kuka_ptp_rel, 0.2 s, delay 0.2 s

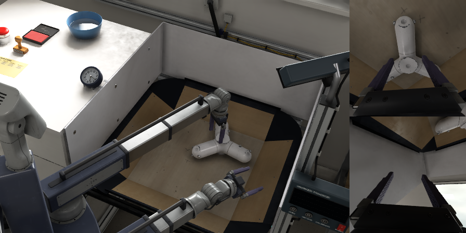R joints -17 33 74 0 -20 18, 749 48 278, 90 28 -34, -19 94 28, 80. L joints 20 192 192 0 -90 -15, 786 442 121, 0 0 -100, -9 100 0, 80. Torso joints 471. Camera 40 -832 1627, 28 67 -69, 94 -35 4

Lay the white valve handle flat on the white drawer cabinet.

R: PTP_REL {A1 -0.03, A2 0.0, A3 -0.1, A4 -0.08, A5 0.05, A6 0.08}
SET_torso({t1 -5.4})
